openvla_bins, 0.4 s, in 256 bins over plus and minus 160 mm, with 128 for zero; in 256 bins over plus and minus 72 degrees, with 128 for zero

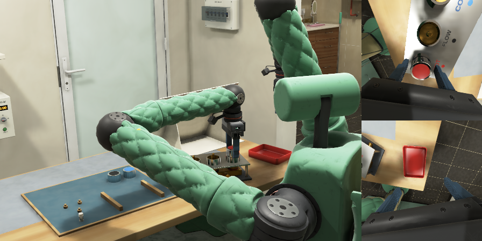R 407 -55 1946, 3 96 29, 48 -27 83, 110. L 191 113 1801, 3 96 29, -23 -27 93, 66. Camera 737, -3 -96 -29

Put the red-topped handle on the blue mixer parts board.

128 128 128 128 128 128 255 128 127 127 128 128 128 60
